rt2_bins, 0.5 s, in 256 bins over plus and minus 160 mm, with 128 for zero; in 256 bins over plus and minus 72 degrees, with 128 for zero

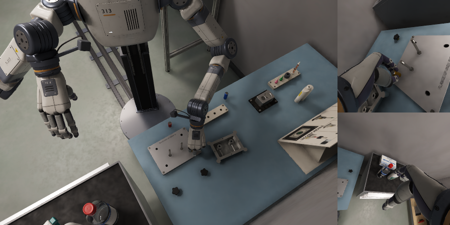R 544 -154 551, 0 0 -100, 100 0 0, 96, tips 15 -12 123, 21 106 124, 4 106 125, -13 107 122, -28 104 102. L 520 212 50, 1 2 -100, -97 23 -1, 9, tips 15 -34 124, 23 -57 125, 6 -59 125, -10 -43 56, -22 -42 51. Base. Camera 907 81 1156, -47 4 -88, 15 99 -4

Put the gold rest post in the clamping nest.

0 128 128 128 128 128 128 0 128 128 128 128 128 128 128 128 128 128 128 128 128 128 128 128 128 127 128 128 128 255 126 143 133 130 121 131 128 121 132 128 128 128 128 128 128 128 128 128
